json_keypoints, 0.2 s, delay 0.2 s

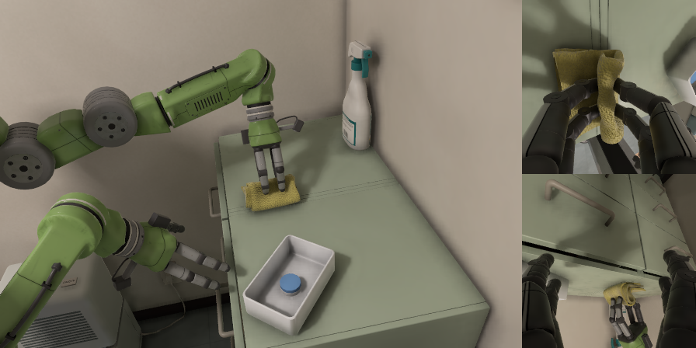R 474 66 0, 53 35 -77, -55 84 0, 126, tips 18 -74 147, 18 74 147, -18 74 147, -18 -74 147. L 655 219 10, 0 -45 -89, -2 -89 45, 4, tips 19 8 147, 18 -12 147, -18 -12 146, -18 9 147. Camera 583 -473 556, 6 80 -59, 98 -15 -11
{"right": {"points": [410.1, 24.3, 93.2, 513.7, 5.0, 0.4, 433.4, 127.0, 0.3], "thumb": [18.1, -74.3, 146.9], "index": [18.4, 73.6, 147.1], "middle": [-18.4, 74.3, 146.9], "ring": [-18.4, -73.5, 147.1]}, "left": {"points": [654.4, 273.6, 117.2, 654.3, 208.7, 15.5, 654.7, 230.1, 4.7], "thumb": [18.6, 8.3, 147.3], "index": [18.4, -11.7, 146.7], "middle": [-18.4, -11.9, 146.5], "ring": [-18.4, 8.7, 147.3]}}

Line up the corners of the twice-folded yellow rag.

{"right": {"thumb": [18.1, -74.2, 147.0], "index": [18.4, 74.2, 147.2], "middle": [-18.4, 74.2, 146.9], "ring": [-18.4, -74.2, 147.2]}, "left": {"points": [653.3, 284.4, 136.0, 654.1, 217.6, 35.9, 654.4, 235.1, 26.2], "thumb": [18.5, -23.7, 126.7], "index": [18.4, 31.2, 117.3], "middle": [-18.4, 29.8, 117.7], "ring": [-18.4, -34.0, 115.6]}}
